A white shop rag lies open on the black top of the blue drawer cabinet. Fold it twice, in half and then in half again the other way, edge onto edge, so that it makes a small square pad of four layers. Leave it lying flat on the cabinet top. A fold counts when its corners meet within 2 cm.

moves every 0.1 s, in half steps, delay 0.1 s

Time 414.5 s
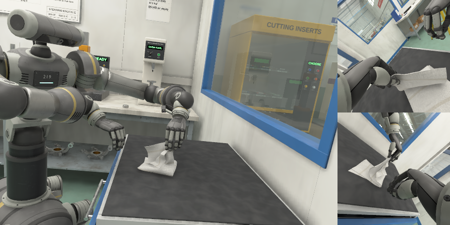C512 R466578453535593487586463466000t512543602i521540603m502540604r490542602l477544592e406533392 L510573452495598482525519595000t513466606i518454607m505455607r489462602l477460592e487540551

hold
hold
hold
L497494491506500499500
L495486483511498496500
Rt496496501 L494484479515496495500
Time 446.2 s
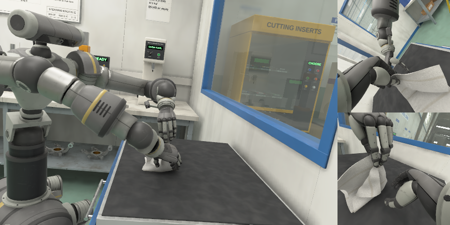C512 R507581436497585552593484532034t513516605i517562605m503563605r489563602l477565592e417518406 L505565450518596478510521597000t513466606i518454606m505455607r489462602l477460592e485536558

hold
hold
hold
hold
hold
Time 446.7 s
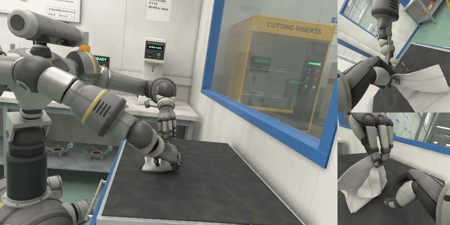C512 R507581436497585552593483532034t513516605i517562605m503563605r489563602l477565592e417518406 L505565450519596478510521597000t513466606i518454606m505455607r489462602l477460592e485536558

hold
R500500498 L499500496504500499500
R499500494 L500500490506498499500
R499502484 L500500478513498498500
R500502480 L499500469516498499500
R500500480 L497502469516496499500
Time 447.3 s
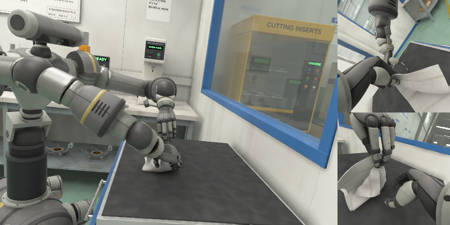C512 R507581434497585552593483532034t513516605i517562605m503563605r489563602l477565592e417518406 L505565447520597485509514599000t513466606i518454606m505455607r489462602l477460592e487536553

R499500482502502500500 L498502475514496499500
R498500487 L499500482511498498500
R499500494500500500500 L500500488506498499500
hold
hold
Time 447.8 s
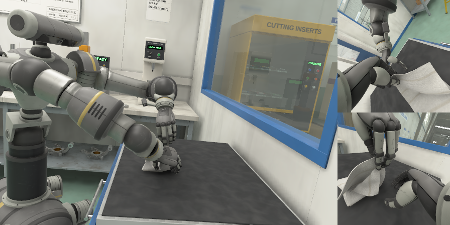C512 R507581430497585553594483531034t513516605i517562605m503563605r489563602l477565592e416519405 L505565442521598495506504600000t513466606i518454606m505455607r489462602l477460592e490537543

R500500500
R500500498
hold
hold
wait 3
R498506510508490501500
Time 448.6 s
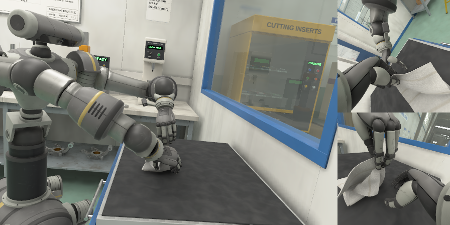C512 R507581430497585553593483531034t513516605i517562605m503563605r489563602l477565592e416519405 L505565442521598495506504600000t513466606i518454606m505455607r489462602l477460592e490537543

R495514517515480505500
R495518519515480505500
R497514516514482502500
R495510517512484502500
R491508527 L500500502
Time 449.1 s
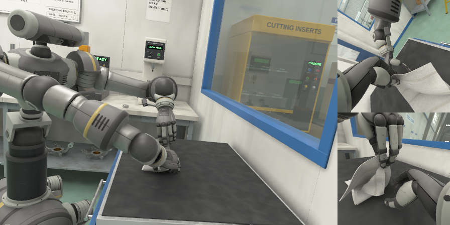C512 R506584434487578561589482543034t513516605i517562605m503563605r489563602l477565592e420533413 L505565442521598495506504600000t513466606i518454606m505455607r489462602l477460592e490537543

R488506532
R484502523
R482502519
R490500510
hold
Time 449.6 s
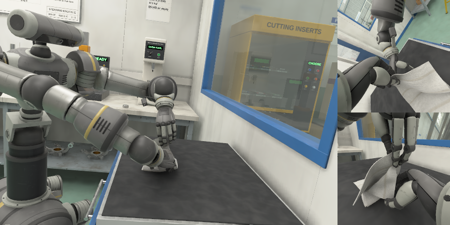C512 R502586441484577562587481545034t513516605i517562605m503563605r489563602l477565592e419529410 L505565442521598495506504600000t513466606i518454606m505455607r489462602l477460592e490537543

hold
hold
hold
hold
hold
